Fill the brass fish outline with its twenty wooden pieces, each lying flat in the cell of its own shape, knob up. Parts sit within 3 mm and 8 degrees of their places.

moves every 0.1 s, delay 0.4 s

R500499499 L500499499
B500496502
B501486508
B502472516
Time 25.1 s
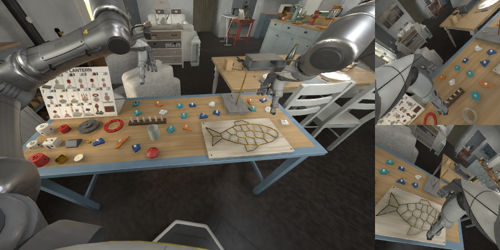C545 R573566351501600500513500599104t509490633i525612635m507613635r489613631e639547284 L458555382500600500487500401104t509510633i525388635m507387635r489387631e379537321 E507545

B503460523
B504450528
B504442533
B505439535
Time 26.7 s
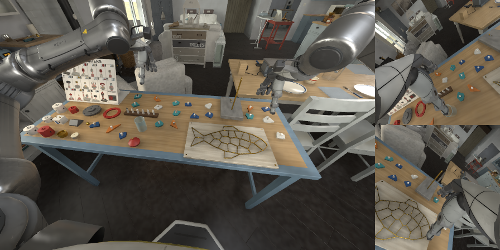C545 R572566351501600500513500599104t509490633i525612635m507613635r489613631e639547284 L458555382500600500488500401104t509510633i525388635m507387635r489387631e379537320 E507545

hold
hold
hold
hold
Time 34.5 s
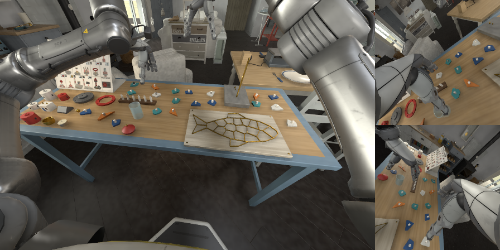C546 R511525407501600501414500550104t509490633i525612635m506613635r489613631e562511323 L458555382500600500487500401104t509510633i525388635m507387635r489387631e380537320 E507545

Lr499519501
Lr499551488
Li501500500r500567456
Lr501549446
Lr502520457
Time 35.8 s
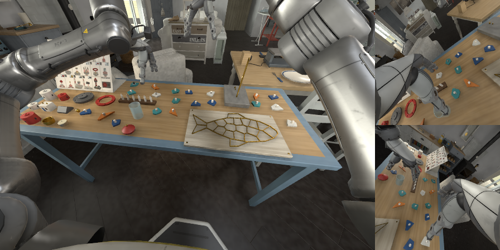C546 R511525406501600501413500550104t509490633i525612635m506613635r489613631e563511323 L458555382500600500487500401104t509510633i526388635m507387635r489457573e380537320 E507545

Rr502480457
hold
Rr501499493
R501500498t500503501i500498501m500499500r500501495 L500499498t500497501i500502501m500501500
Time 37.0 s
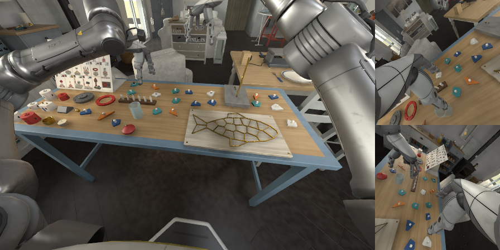C546 R511531406500600502414499552087t510500634i525601638m506605635r489543572e569516324 L454557382501600500480500402087t510500634i526399638m507395635r489457572e375538317 E507545

R501560498501504502500t502510500i500490500m500489500e515540499 L460520498500520499500t502490500i500511500m500511500
R501560498501504502500t502509500i500489500m500489500e512539498 L460520498500520499500t502491500i500511500m500511500e493502488
R502556499501504502500t501508500i500489500m500495500e509537497 L460521498501520499500t501492500i500511500m500505500e490504482
R502549499501503502500t500502500i500489500m500496500e506531497 L460521497501519499500t500498500i500511500m500504500e492504485
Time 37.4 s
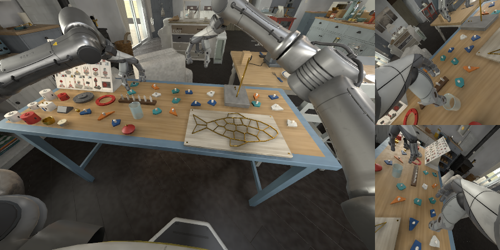C546 R511558406498600504418497558064t512513634i525596635m506589635r489543572e584537325 L437567381502600501451502413064t512487634i526404635m506411635r489457572e360540298 E507545

R502542498500503502500t500502500i500495500 L460521496501520499500t500498500i500505500e495506490
R502534498t500498500m501500500 L460521497501520499500t500502500i500501500m500501500
R502526498t500504499i500499499m500498499r500500499 L460521498501520500500t500496499i500501499m500502499r500500499
R501517499501501500500t500499500i500499500m500499500 L461521498501520500500t500501500i500501500m500501500
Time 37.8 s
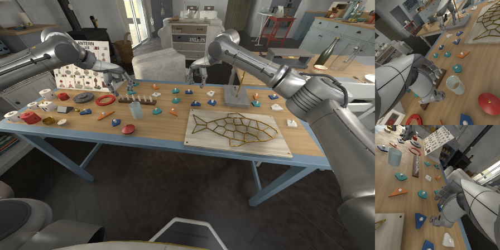C546 R511584406496600505422494562041t514523634i525582635m506578635r489543572e590553324 L419577381504600501427504431041t514477634i526418635m506422635r489457572e355541288 E507545

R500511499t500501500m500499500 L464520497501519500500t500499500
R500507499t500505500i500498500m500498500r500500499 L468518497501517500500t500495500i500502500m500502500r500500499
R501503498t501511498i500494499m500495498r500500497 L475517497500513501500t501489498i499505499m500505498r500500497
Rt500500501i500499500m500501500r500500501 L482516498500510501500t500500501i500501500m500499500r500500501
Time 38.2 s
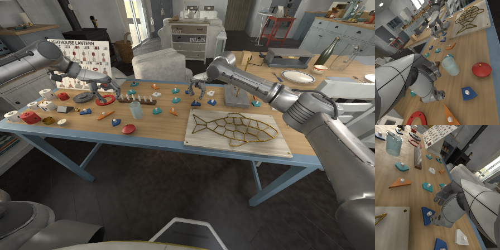C546 R511596406495600505423493564038t514523634i525578635m507577635r489543572e591559323 L404584380506600501412506452038t514477634i526422635m506423635r489457572e354544286 E507545

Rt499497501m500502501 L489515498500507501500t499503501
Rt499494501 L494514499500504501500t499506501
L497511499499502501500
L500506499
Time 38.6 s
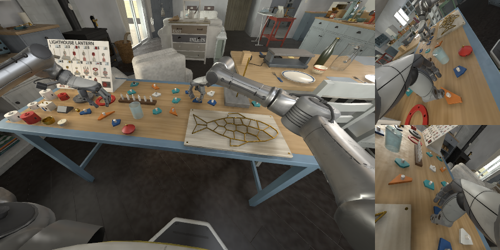C546 R511600406495600506424493565030t515529633i525576635m507574635r489543570e591561322 L390593380508600502403508475030t515471633i525425635m506426635r489457570e355550289 E507545

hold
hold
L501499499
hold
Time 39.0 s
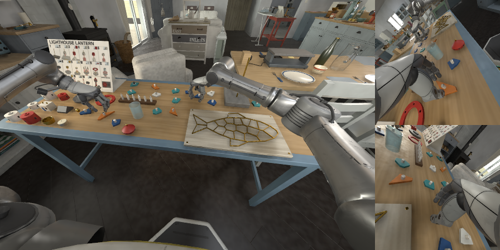C546 R511600406495600506424493565035t514526634i525576635m507576636r489543572e591561322 L386599379508600501402508482035t514474634i525424635m506424635r489457572e356554291 E507545

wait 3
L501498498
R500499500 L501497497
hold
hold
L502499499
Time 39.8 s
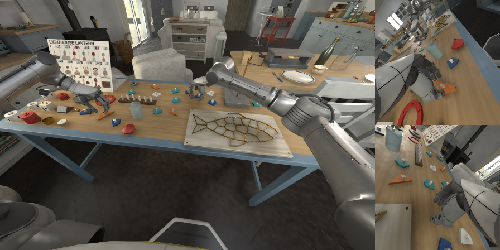C546 R511600406495600506424493565035t514525634i525576635m507576636r489543572e591561322 L386600380507600501402507482035t514475634i525424635m506424635r489457572e357554292 E507545

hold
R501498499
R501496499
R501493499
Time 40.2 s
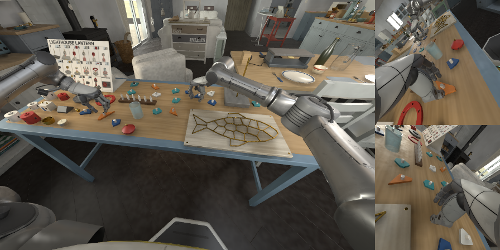C546 R511600406495600506424493565035t514525634i525576635m507576636r489543572e591561322 L386600379507600501402507482035t514475634i525424635m506424635r489457572e356554291 E507545

R503489504500503500500
R505484512500507500500
R508486523500513500500
R510491532500517500500
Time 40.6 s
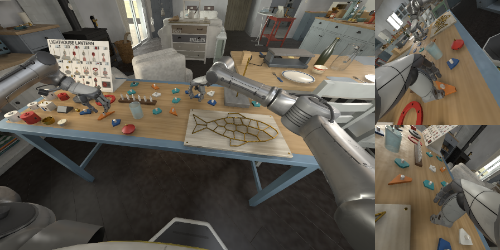C546 R511599406495600506424493565035t514525634i525576635m507576636r489543572e591561322 L386600379507600501402507482035t514475634i525424635m506424635r489457572e356554291 E507545

R511499532500517500500
R509504527501515500500
R507510518502511500500
R506512510502507500500
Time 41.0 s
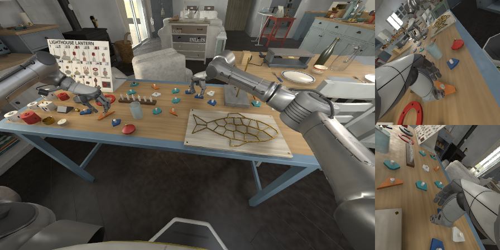C546 R513594414496600506434493574035t514525634i525576635m507576636r489543572e585557325 L386600379507600501402507482035t514475634i525424635m506424635r489457572e356554291 E507545

R504511504
R502507501
R501503499
hold
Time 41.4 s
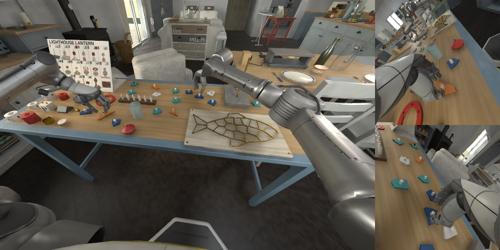C546 R517597425497600506449493586035t514525634i525576635m507576636r489543572e579558326 L386600379507600501402507482035t514475634i525424635m506424635r489457572e356554291 E507545

hold
hold
hold
R502505500t501503500i500498500m500497500
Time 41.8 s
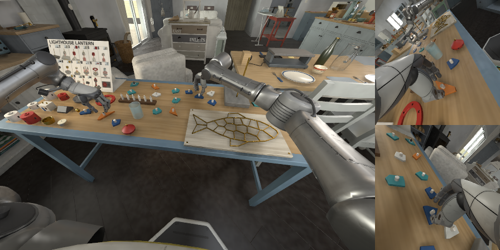C546 R517600426497600507450492586035t514525634i525576635m507576636r489543572e579559326 L386600379507600501402507482035t514475634i525424635m506424635r489457572e356554291 E507545

R502511501t501505500i500495500m500494500
R502511500t501505500
R500507499t501504500i500495500m500494500
R500504498t501503500i500495500m500494500e495500502
R501502498t500503500i500495500m500494500e496498502
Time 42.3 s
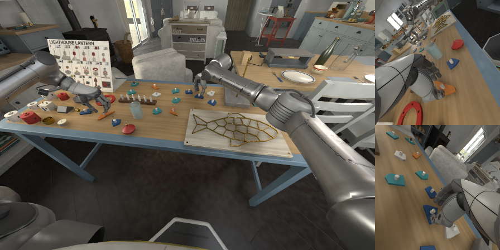C546 R518602426497600507450492586031t515527634i525574635m507574636r489543572e578561326 L386600379507600501402507482035t514475634i525424635m506424635r489457572e356554291 E507545

Rt500503500i500495500m500494499
R501500499t501503500i500495500m500494499
Rt501504500i500495500m500495500
Rt501504500i500495500m500496500
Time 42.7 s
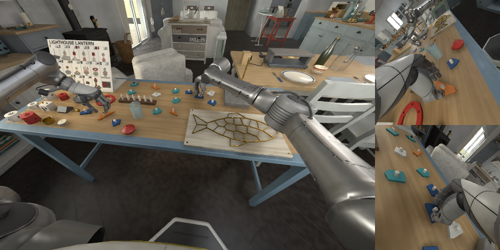C546 R518605426497600507450492586019t515532634i526568635m507566636r489543572e578561326 L386600379507600501402507482035t514475634i525424635m506424635r489457572e356554291 E507545

Rt501504500i500495500m500501500
Rt501504500i500495500
Rt501505500i500495500
Rt501505500i500499499
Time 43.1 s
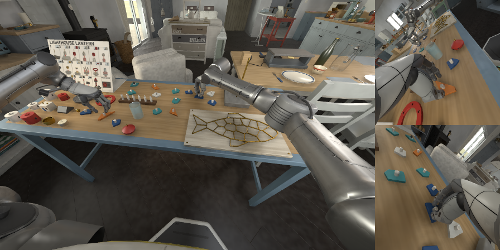C546 R518605426497600507450492586012t516534634i526563635m507561635r489543572e578561326 L386600379507600501402507482035t514475634i525424635m506424635r489457572e356554291 E507545

Rt501505500
Rt500505498i499496498m500498499r500500499
Rt501509497i498493498m500495498r500500497
R501496499t501513495i498490498m500493497
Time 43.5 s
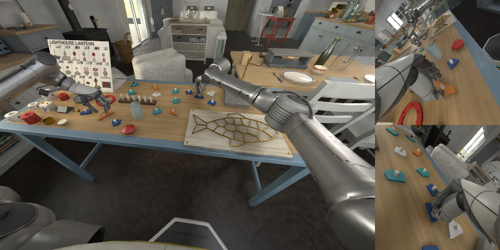C546 R518605426497600507450492586006t516538635i526558636m507562635r489543572e578561326 L386600379507600501402507482035t514475634i525424635m506424635r489457572e356554291 E507545

R502491497500501500500t501513495r500500497
R507484493500504500500t501513495r500500497
R513479487500507501500t501513495m499493497r500500497
R522479478499512502500t501511497i498495498m499494498r500500497
R530481470499517502500t501512496i498494497m499493497r500500497
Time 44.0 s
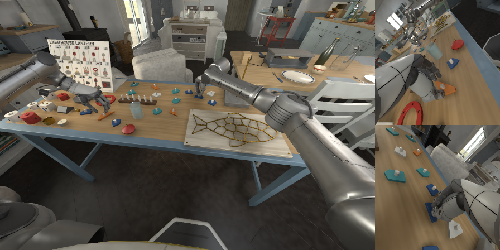C546 R518605426497600507450492586003t517540634i526557635m507561635r489543569e578561326 L386600379507600501402507482035t514475634i525424635m506424635r489457572e356554291 E507545

R538483464499521502500t501512496m500493497r500501497
R542485460498524502500t501512496r500501497
R544489457497526502500t500512496i498494498e540499479
R545493456497526502500t500512496r500501498
